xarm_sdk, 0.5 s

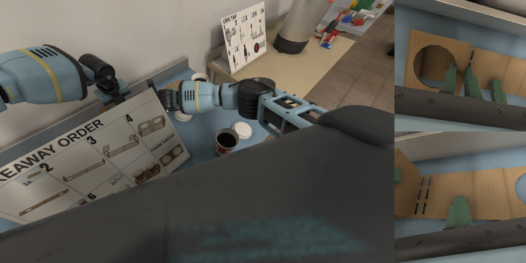R 670 51 18, 64 41 -65, 54 -84 0, 0. L 658 160 72, 25 8 -97, 38 -92 2, 15. Base. Head -19 59. Camera 155 -23 521, 49 -17 -86, -33 -94 0
right.set_servo_cartesian([669.5, 51.2, 17.9, -179.7, -49.7, 32.4])
right.set_gripper_position(0)
left.set_servo_cartesian([658.3, 159.9, 71.7, 178.9, -14.9, 22.7])
left.set_gripper_position(118)
base.move(0.0, 0.0, 0.0)
head.move(-19.5, 58.9)

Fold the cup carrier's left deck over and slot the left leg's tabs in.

right.set_servo_cartesian([668.6, 49.3, 7.0, -179.9, -48.5, 32.3])
left.set_servo_cartesian([660.6, 156.9, 70.1, 180.6, -15.0, 22.2])
left.set_gripper_position(96)
base.move(-0.1, 0.0, 0.0)
head.move(-19.4, 58.9)
